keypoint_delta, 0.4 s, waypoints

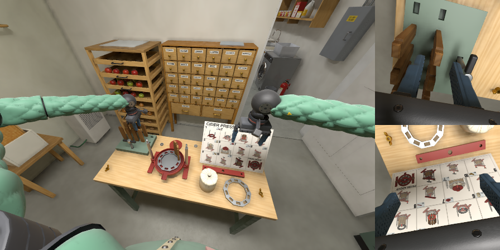R 275 445 380, 0 100 0, -99 0 17, 110. L -355 608 652, 0 100 0, -19 0 -98, 36. Camera 798, 0 67 74, 100 0 0

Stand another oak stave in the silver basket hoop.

R500500500500500500500500500 L500536499500500502501499502
